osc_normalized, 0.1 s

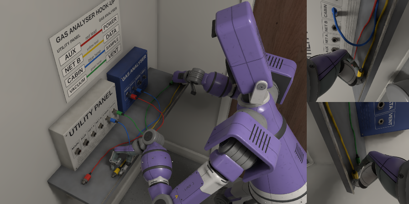R 496 -430 19, 8 -68 -73, 99 14 -2, 15, tips 15 26 124, 16 68 125, 7 43 74, -10 40 66. L 505 233 19, 10 67 -73, -99 17 2, 14, tips 15 -26 125, 15 -68 126, 6 -43 74, -10 -40 66. Base. Camera 23 821 1108, 34 -65 -68, -89 -46 0

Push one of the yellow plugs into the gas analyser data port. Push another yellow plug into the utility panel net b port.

[0.005, -0.001, -0.009, 0.000, 0.000, 0.000, 0.69, 0.000, 0.000, 0.000, 0.000, 0.000, 0.000, 0.000, 0.000, 0.000, 0.000, 0.000, 0.000, 0.004, 0.000, -0.010, 0.000, 0.000, 0.000, 0.71, 0.000, 0.000, 0.000, 0.000, 0.000, 0.000, 0.000, 0.000, 0.000, 0.000, 0.000, 0.000, 0.000, 0.000, 0.000]
